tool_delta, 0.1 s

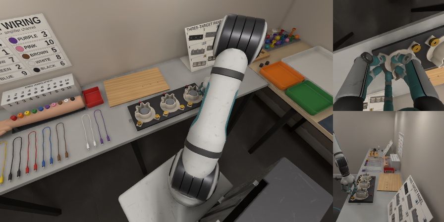R 232 739 668, -16 97 17, -67 -23 71, 33, tips 0 -25 146, 23 -8 147, 14 20 147, -15 20 147, -24 -8 146. Base. Head -37 54. Camera 816, 0 81 59, 100 0 0

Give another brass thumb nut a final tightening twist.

R529510501502493532482t500510495i486505492m491488492r509488493l514505493 B500500500 E501500
